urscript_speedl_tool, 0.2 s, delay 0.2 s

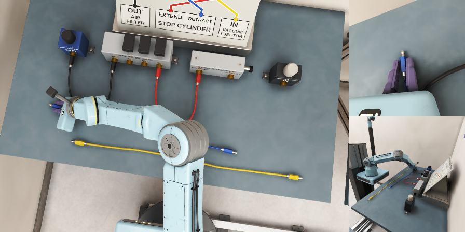R -385 1090 195, -78 59 20, 25 1 97, 14. Camera 1105, 0 99 14, 100 0 0

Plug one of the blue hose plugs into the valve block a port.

speedl(in_tool([0.019, -0.016, -0.101, -0.46, 0.01, 0.34]), a=5)
rq_move(254)
